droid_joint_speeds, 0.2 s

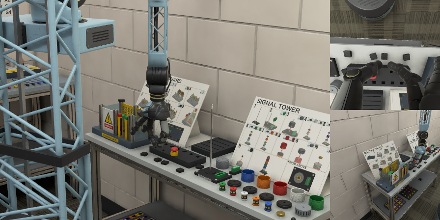R joints 4 74 1 105 -26 1 -46, 598 -30 86, -1 1 -100, 37 93 0, 13, tips 0 -19 175, 30 124 157, 0 17 178, -30 125 157. Torso joints 851. Camera -1179 -1018 802, 85 45 -28, 47 -88 0

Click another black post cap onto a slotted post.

[-0.01, 0.11, -0.02, -0.08, 0.00, -0.03, 0.00, 0.92, 0.000, 0.000, 0.000, 0.000, 0.000, 0.000, 0.000, 0.000, 0.000, 0.000, 0.000, 0.000, 0.000]
